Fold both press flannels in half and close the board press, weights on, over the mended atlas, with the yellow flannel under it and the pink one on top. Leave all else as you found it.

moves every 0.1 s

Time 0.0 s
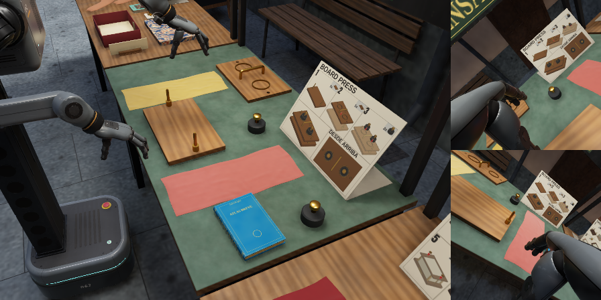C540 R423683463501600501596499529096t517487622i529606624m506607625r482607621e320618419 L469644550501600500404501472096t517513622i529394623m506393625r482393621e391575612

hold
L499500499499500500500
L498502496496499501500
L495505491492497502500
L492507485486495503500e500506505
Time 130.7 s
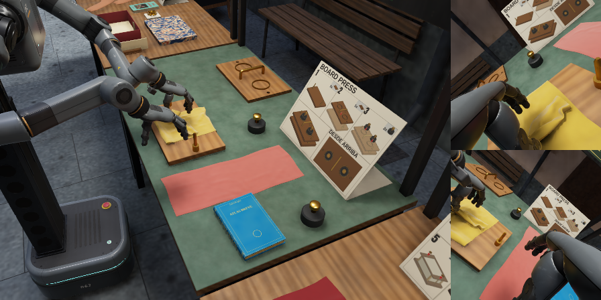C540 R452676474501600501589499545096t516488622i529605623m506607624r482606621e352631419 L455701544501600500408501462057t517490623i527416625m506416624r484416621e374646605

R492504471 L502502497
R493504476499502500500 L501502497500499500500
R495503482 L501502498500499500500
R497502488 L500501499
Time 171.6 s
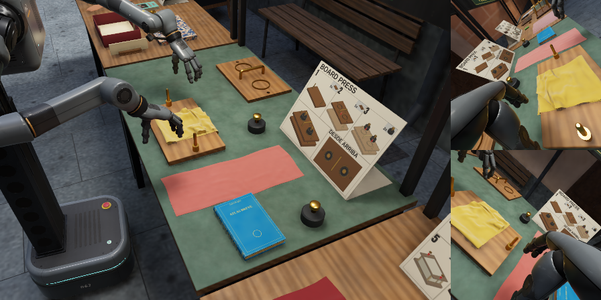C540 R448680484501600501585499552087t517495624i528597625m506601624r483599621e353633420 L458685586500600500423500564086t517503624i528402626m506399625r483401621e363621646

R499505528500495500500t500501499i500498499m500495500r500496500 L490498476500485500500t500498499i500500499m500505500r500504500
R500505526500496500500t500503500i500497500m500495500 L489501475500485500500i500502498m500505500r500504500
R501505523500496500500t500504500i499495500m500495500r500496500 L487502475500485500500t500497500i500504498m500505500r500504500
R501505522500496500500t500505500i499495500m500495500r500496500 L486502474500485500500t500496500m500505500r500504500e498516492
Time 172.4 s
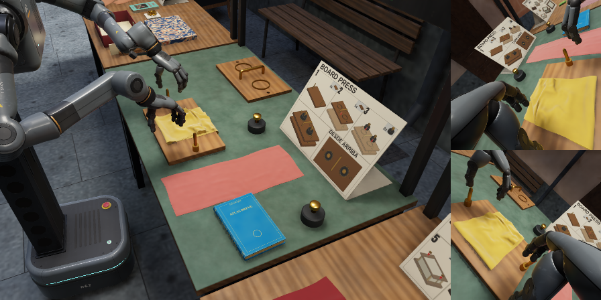C540 R448685504499600500579501562067t517504624i527587625m506589624r484589621e365640427 L446687565500600500403500523066t517495624i527413625m506412625r484411621e361635639

R499510523500496500500t500504500i500495500m500495500r500496500 L482507475500485500500t500496500i500504500m500505500r500504500
R497513524500496500500t500506500i500495500m500493500r501493500 L480509475500485501500t500494500i500505500m500507500r501507500
R494517524500496500500t500509500i500495500m500495500 L480514478501487501500t500491500m500505500r501510500
R492521524500496500500t500506500i500495500m500493500r501494500 L481520481501489501500t500494500i499507500m500507500r501506500
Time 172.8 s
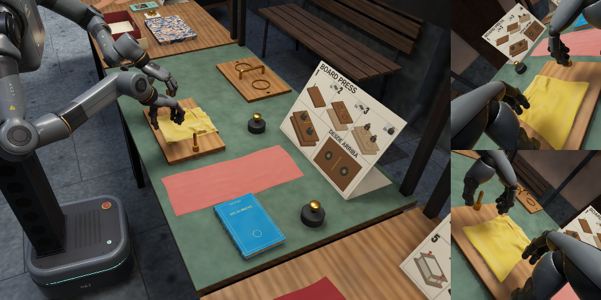C540 R447690513499600500575501566055t517511624i527582625m506582625r484583621e369645432 L438691556499600500400499505055t517489624i527417625m506418625r484418621e360644630

R492525521500496500500t500509500i500495500r500495500 L484524486500491501500t500491500m500505500r500505500e496514486
R492528518500496500500t500503500i500495500m500495500r500495500 L487528489500493501500t500497500i500505500m500505500r500505500e495512488
R494528513t500503500i500495500m500495500r500495500 L491529493500496500500t500497500i500505500m500505500r500505500e494510490
R496526508500499500500t500503500i500495500m500495500r500495500 L495527496500498500500t500497500i500505500m500504500r500504500
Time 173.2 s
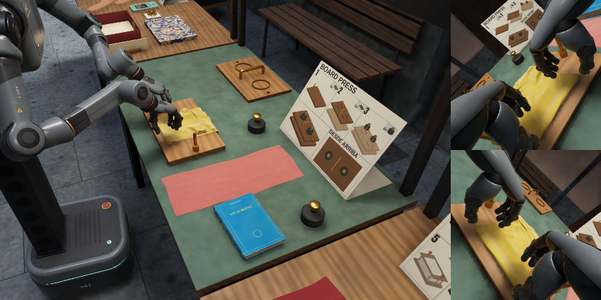C540 R444703521499600499572502569041t517517624i526575625m506575625r485576621e369650437 L433704551498600500400498493041t517482624i526425625m506425625r485425621e358650625

R498523503t500502500i500498500m500499500 L498524498500499500500t500493499i500504499m500502499
R500519501t501513498i499493499m500497499 L499520499t501482496i499509498m500505498
R500513500t500501500i500499500m500499500 L500513499t500499500i500501500m500501500
R500508500t500509498i500495499m500496499 L500507500
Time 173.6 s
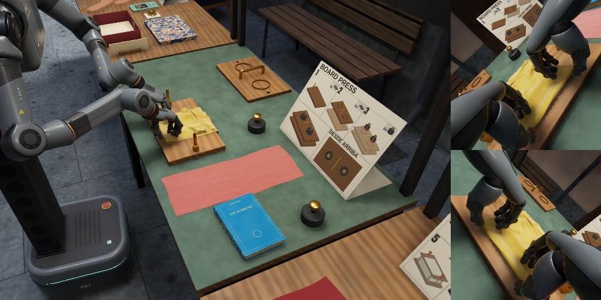C540 R444710522499600499572502570030t518525623i526570624m506573624r485573621e368653439 L432711550498600500400498493024t517471622i526431624m506429623r485427621e357652622

Rt499496501i500503501m500500501 L500503500
Ri500502500
Li500499500
Ri500501500
hold
R500501500
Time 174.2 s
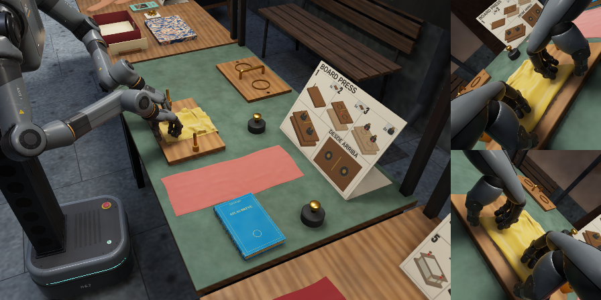C540 R444711522499600499572502570034t517521624i526572625m506572625r485573621e368653440 L432711550498600500400498493035t517479624i526427625m506428624r485427621e356652622

R499501500501500500500 L500501501
R499502500 L500502501500500499500
R500503500501500499500 L499503500
R500504500501500498500 L499504500500500499500
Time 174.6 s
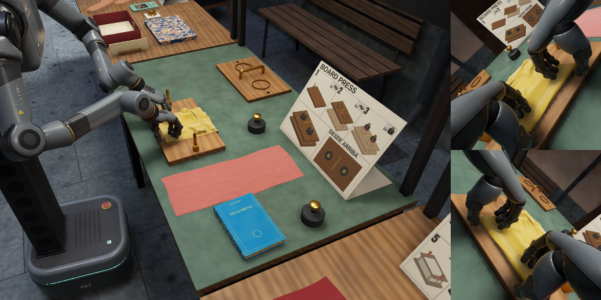C540 R444712522499600500572500570035t517521624i526572625m506572625r485573621e367653440 L432712550499600500400499493035t517479624i526427625m506428624r485427621e356652622

R500504500502500498500 L500504499500500498500
R499503499 L500503499
R499502499
R500501500
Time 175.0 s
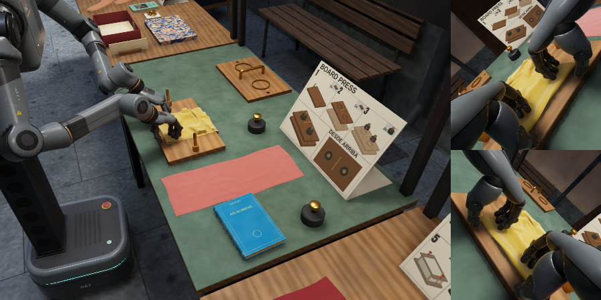C540 R443713521501600502572498570035t517521624i526572625m506572625r485573621e365653439 L432713550501600500400501493035t517479624i526427625m506428624r485427621e355653622

hold
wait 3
R500501500 L500501501
hold
R500502500 L500502500
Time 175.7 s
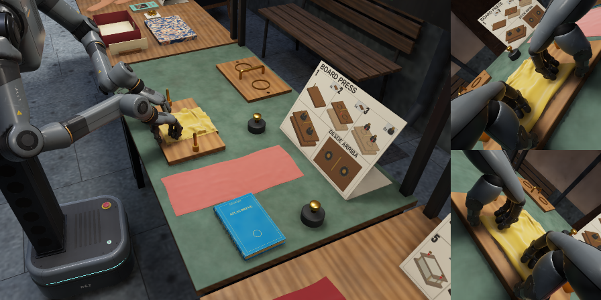C540 R444714522501600502572498570034t517521624i526572625m506572625r485573621e365653440 L432714550501600500400501493035t517479624i526428624m506428624r485427621e355653622

hold
Rm500501500 Lm500499500
L500501500
hold
Rt500499499i500501500m500501500
hold
Rt501499499 Li500500501m500499501
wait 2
Rt500499501r500497500 L501502501t500498500i500502500m500501500r500504500
R501501501t500505500i500497500m500498500r501494500 L502502501t500493499i500505499m500502499r501507500
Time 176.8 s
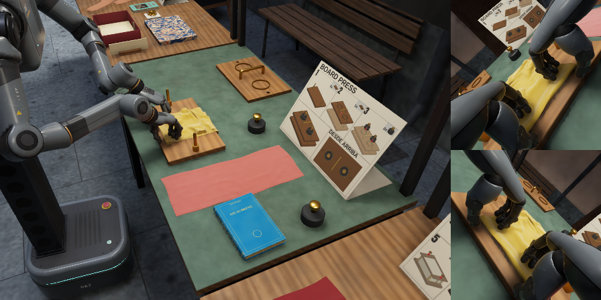C540 R444714522501600502572498570036t517520623i526573625m506573624r485573621e365653440 L432713550501600500400501493035t517479624i526428625m506427625r485427621e355653622

R502501502t499501500i500498500r500497500 L502502500t500498500i500503500m500503500r500503500
R502501502t500505500i500495500m500495500r500496500 L502502500t500495499i500505499m500502499r500505500
R501501501 L502502500t501487497i499509498m500504499r500504500
R501501501i500496500m500496500r500496500 L502502500t500497500i500504500m500504500r500503500
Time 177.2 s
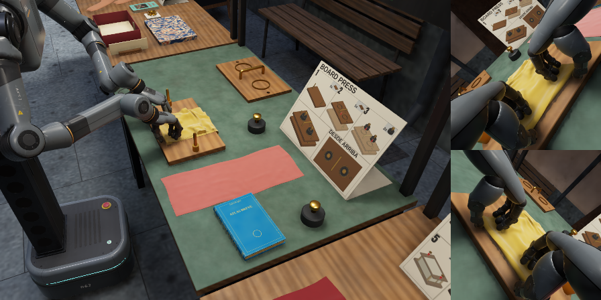C540 R444714522501600502572498570028t517524623i525568625m506568624r486568621e366654440 L433714550501600500400501493023t517471623i525434624m506431624r486434621e356653622

R502501501t500503500m500497500 L502501501t500500501
R502501501t500504500i500495500m500496500r500496500 Lt500502502i500501501m500503501r500502500
L502501501t500502500m500499500r500503500
R502501501t500504500i500495500m500496500r500496500 Lt501486496i499508498m500504499r500505500
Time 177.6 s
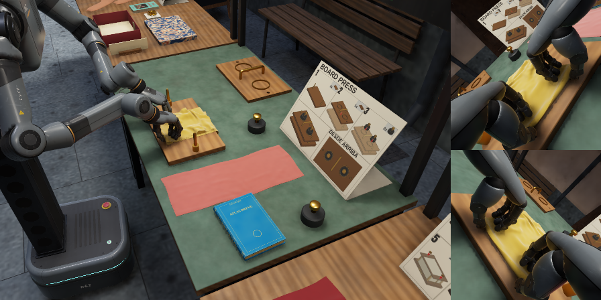C540 R445714523501600502572498570020t517528623i525564625m506564624r486563621e367654441 L434713550501600500400501493018t517470624i525437625m506434624r486437621e356653621

R502501501t500504500 L503501501t503473490i499515495m500508497r500505500
R502501501i500496500m500496500r500497500 Lt504468486i499518492m500510496
R502501501t500504500 L502500500i499514494m500508497r500503500
Rt500506499i500496499r500496500 L502500500i499515494m500505499
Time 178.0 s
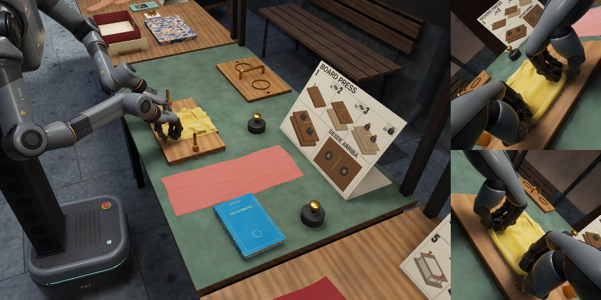C540 R445714524501600502572498570012t517532623i525560625m506560624r486560621e367654441 L435714550501600500400501493000t517455619i524443623m506442621r486441621e356653621

R501501501t501519493i499489496m500495498r500495500 L503500500t504480490m500504499r500502500
R502501501t503530486i499482492m500491496r500495500 L503500500i499516494m500505499r500502500
Rt504528486i499483493m500491496 Lt504479489i499517493m500506498r500503500
R501500501r500498500 L502501500t504478489i499518493
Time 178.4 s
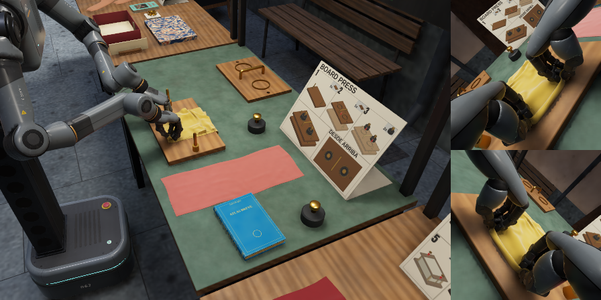C540 R446714524501600502572498570000t517543620i524556623m506555623r487555621e368654442 L436714550501600500400501493000t517455619i524443623m506443622r487444621e357652621

R501500501t504524488 L501501500m500506498r500502499
Ri499482492m500493497r500498500 Li499518492
Rt504525487m500492497 Lt505477488i498519492m500507498r500502500
Rr500498500 Lt505476488
Ri498481492
Rr500498500 L500501500i498520491m500507497r500501500
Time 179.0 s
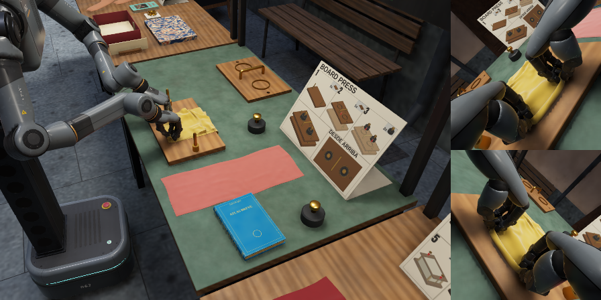C540 R446714524501600502572498570000t517543621i524556624m506555623r487552621e368654442 L436714550501600500400501493000t517455620i524443624m506444623r487447621e357652621

Rt505526487m500492497 Lt505475487m500508497r500501500
Ri498481491m500491496
Li498521491r500501500
R501499501t505527486i498480491r500499500 L500499500r500501500
R502496501 L501497501t505474486m500509496
R503491502 L502492502i498521490r500501500
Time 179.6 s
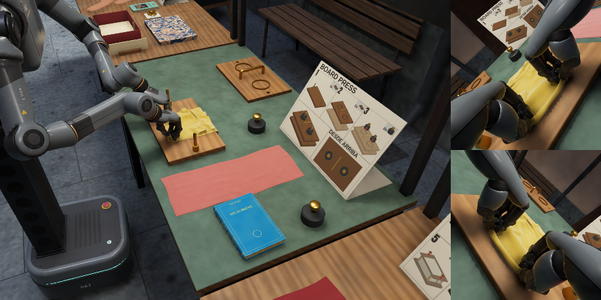C540 R446713524501600502572498570000t517543621i524556624m506555624r487550621e368654442 L436713551501600500400501493000t517455621i524444625m506445624r487449621e357652621

R504487502m500490496 L502486502i498522490
R505481502i498479491 L502481502r500501500
R506477502 L504477502
R507474503t505528485r500499500 L506474503e508491506
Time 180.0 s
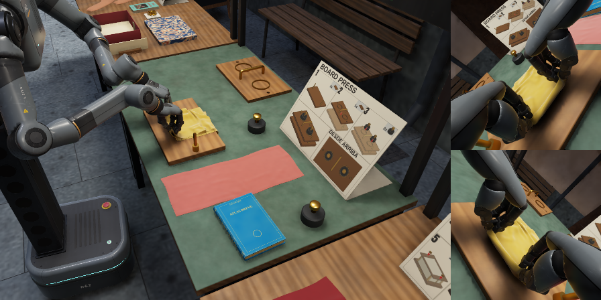C540 R448705525501600502572498570000t517543621i524555625m506554624r487550621e371653441 L438705551501600500400501493000t516455621i524444625m506445624r487450621e358651623

R509471504t505529485i498479490m500490495 L507472504
R509470504 L507471504
R508470503r500499499 L508470504
R508471503 L508471504m500509496
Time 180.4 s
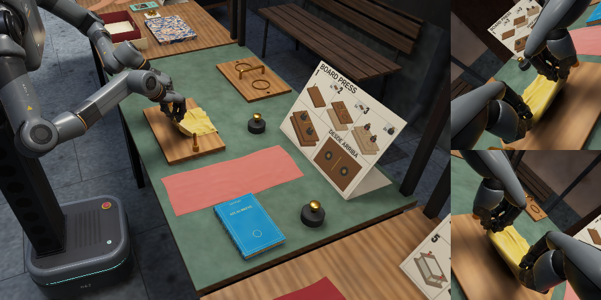C540 R452693527501600502572498570000t517543622i524555625m506554624r487549621e377650441 L441693553501600500400501493000t516455621i524444625m506445624r487450621e361647625

R509471504 L510471504
R510472504 L511472504e512489503
R511471505 L512472504r500501500e512487503
R512473506 L513473505
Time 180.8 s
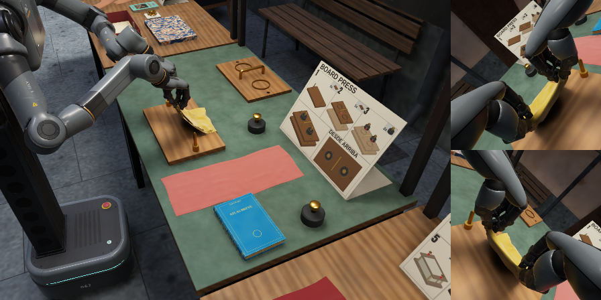C540 R456681529501600502572498570000t517543622i524555625m506554624r487548620e383648442 L445681555501600500400501493000t516456621i524444625m506445624r487450621e366642626

R513473506 L513474506
R515475506 L514475507
R517475507 L516475508
R518477508 L518476508
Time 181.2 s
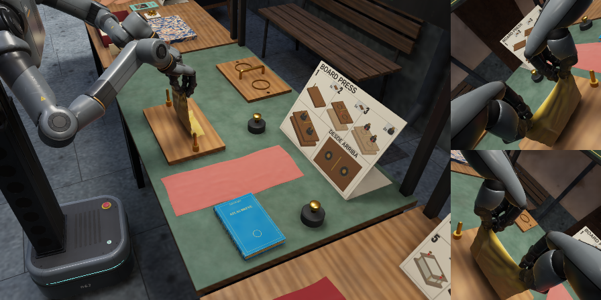C540 R462671531501600502572498570000t517543622i524555625m506554624r487548620e392645446 L451671557501600500400501493000t516456621i524444625m506445624r487451621e370638626

R519477508 L519478509
R520479509 L521479510
R521481510 L522482510t505473486
R523485512 L523486510
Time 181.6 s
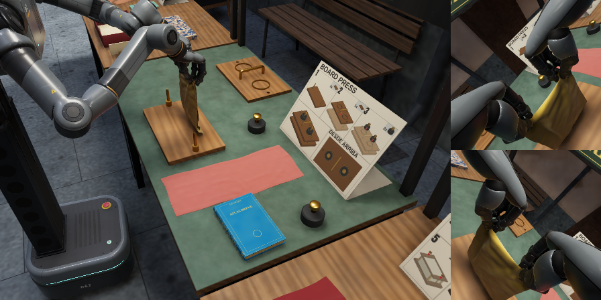C540 R471661535501600502572498570000t517543622i524555625m506554624r487548620e400641452 L460661562500600500400500493000t516455621i524444625m506445624r487451621e375633625

R525488512 L525488511t505473485e511486498
R527490511 L526489512t505473485
R527491511 L526490513
R525492511 L524493512
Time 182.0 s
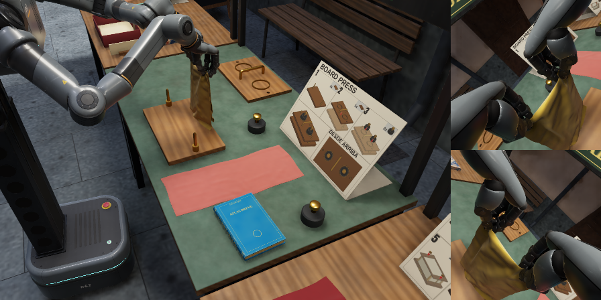C540 R483656540500600502572498570000t517543622i524555625m506554624r487548620e409637460 L471656567500600500400500493000t516455621i524444625m506445624r487451621e379627623

R522494511 L522495511
R518496508 L518497508
R515498506 L515497506
R510499504 L510499504
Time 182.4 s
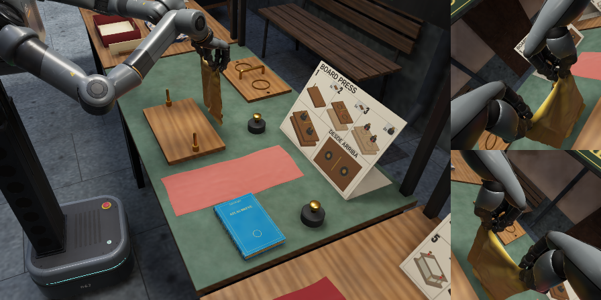C540 R491654544500600502572498570000t517543622i524555625m506554624r487548620e414633466 L480655570500600500400500493000t516455621i524444625m506445624r487451621e383624621

R506500503 L506499503
R502500501
hold
hold
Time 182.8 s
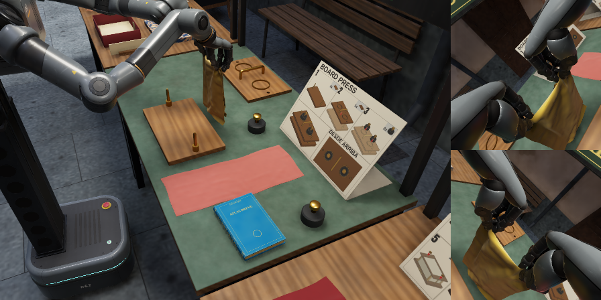C540 R493655545501600502572498570000t517543622i524555625m506554624r487548620e414633468 L482655571500600500400500493000t516455621i524444625m506445624r487451621e383624620

hold
hold
hold
hold
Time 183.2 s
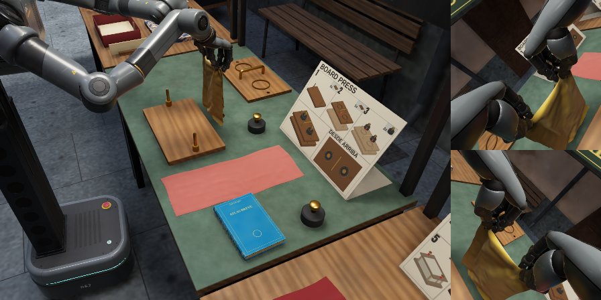C540 R493654545501600502572498570000t517543622i524555625m506554624r487548620e414633468 L482655571501600500400501493000t516455621i524444625m506445624r487451621e383624620

hold
hold
L500500500
hold
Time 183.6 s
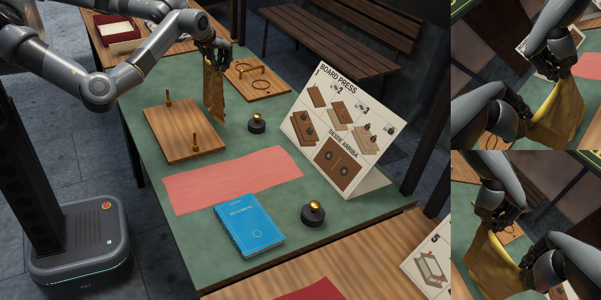C540 R493654545501600502572498570000t517543622i524555625m506554624r487548620e414633468 L482655571501600500400501493000t516455621i524444625m506445624r487451621e383624620

hold
hold
hold
hold
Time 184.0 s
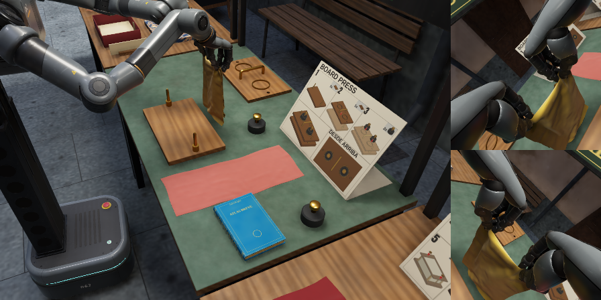C540 R493654545501600502572498570000t517543622i524555625m506554624r487548620e414633468 L482655571501600500400501493000t516455621i524444625m506445624r487451621e383624620

hold
hold
hold
R499501500 L499501500
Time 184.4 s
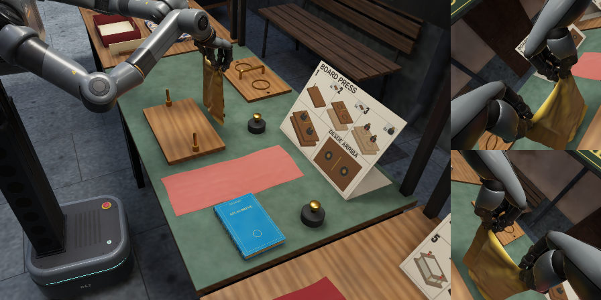C540 R493654545501600502572498570000t517543622i524555625m506554624r487548620e414633468 L482655571501600500400501493000t516455621i524444625m506445624r487451621e383624620

R498502499 L499502500
R497504499 L497504499
R496506498 L495505498
R493509497 L493507497
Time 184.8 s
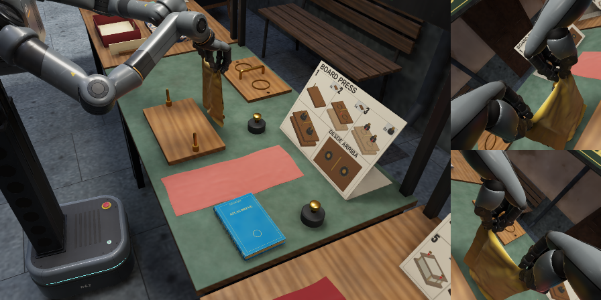C540 R491657544501600502572498570000t517543622i524555625m506554624r487548620e413634467 L480657570501600500400501493000t516455621i524444625m506445624r487451621e382625621

R492510496 L492509497
R490510495 L490511496
R488510495 L488511495
R487509494 L487509495
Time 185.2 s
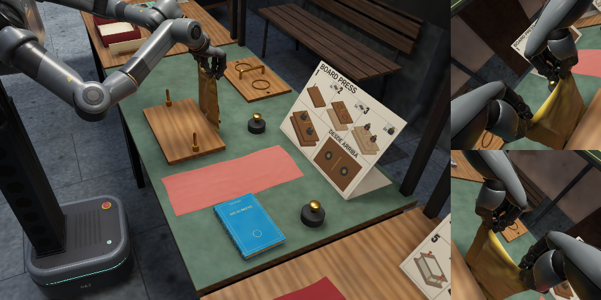C540 R487661542501600502572498570000t517543622i524555625m506554624r487548620e410637463 L476661569501600500400501493000t516455621i524444625m506445624r487451621e380628622

R487509494 L487509494
R487508494 L486507494e495504505
R486507494 L485506494
R485505493 L485504494
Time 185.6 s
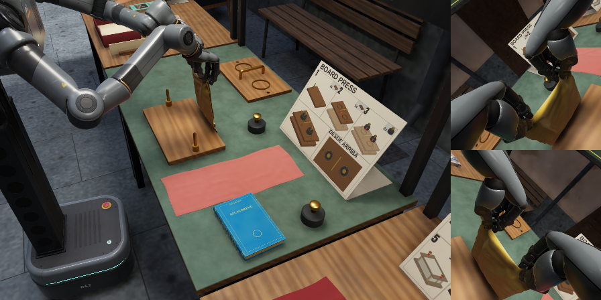C540 R482664540501600502572498570000t517543622i524555625m506554624r487548620e406640459 L471664566501600500400501493000t516455621i524444625m506445624r487451621e377631624

R485503493 L485503494
R485502493 L485503494
R486501494 L487502494
R489501495 L489501495
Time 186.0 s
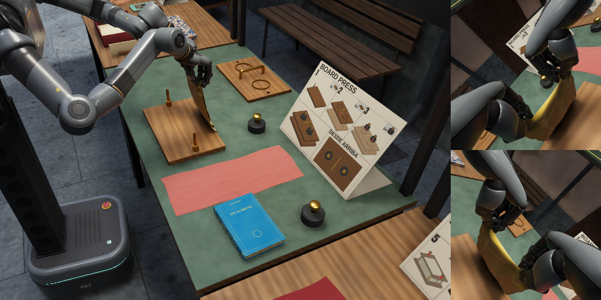C540 R475665537501600502572498570000t517543622i524555625m506554624r487548620e402642454 L464665563501600500400501493000t516455621i524444625m506445624r487451621e375633625

R492500496 L492500496
R495500498 L495500498
R497500499 L497500498
hold
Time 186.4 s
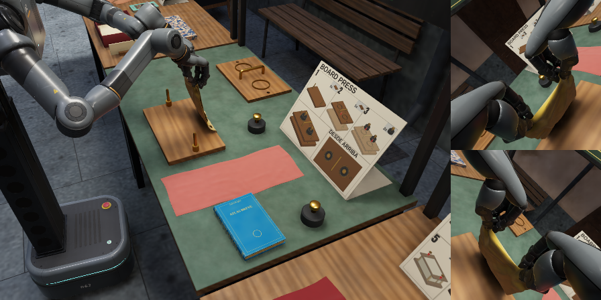C540 R473665536501600502572498570000t517543622i524555625m506554624r487548620e400642453 L462665562501600500400501493000t516455621i524444625m506445624r487451621e374634625

hold
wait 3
R500500500
R501500501 L501500501
R503500502 L504500502
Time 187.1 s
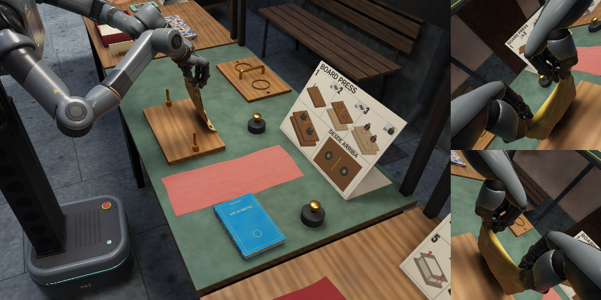C540 R473665536501600502572498570000t517543622i524555625m506554624r487548620e400642453 L462665562501600500400501493000t516455621i524444625m506445624r487451621e374634625

R505500503 L506500503
R508501503 L507501504
R509501504 L509501504
R510500505 L510500504
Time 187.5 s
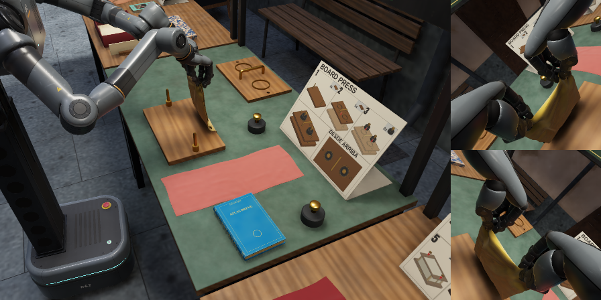C540 R477666538501600502572498570000t517543622i524555625m506554624r487548620e402642455 L466666564500600500400500493000t516455621i524444625m506445624r487451621e375633624

R511500505 L511500505
R511500505 L511500505
R510501504 L510500505
R508501504 L508500504
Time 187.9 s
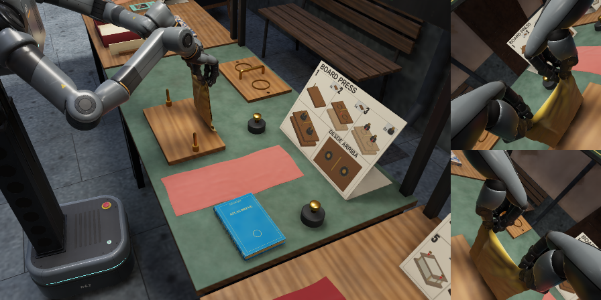C540 R481666540501600502572498570000t517543622i524555625m506554624r487548620e405641458 L470666566500600500400500493000t516455621i524444625m506445624r487451621e377632623

R506500503 L506500502
R504499502 L503501502
R502499501 L502500501
L501500501
